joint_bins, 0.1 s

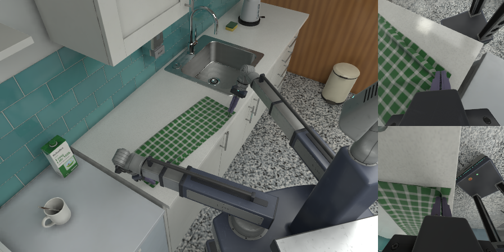R joints -7 164 164 24 -102 62, 714 5 24, -25 37 -90, -80 -60 -2, 2. L joints 55 62 61 16 -109 -153, 358 496 21, 2 -43 -90, -98 16 -10, 2. Torso joints 658. Camera -328 482 1123, 66 -15 -74, -22 -98 0

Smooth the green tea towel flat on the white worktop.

128 128 128 128 128 128 46 127 129 129 125 126 128 44 128
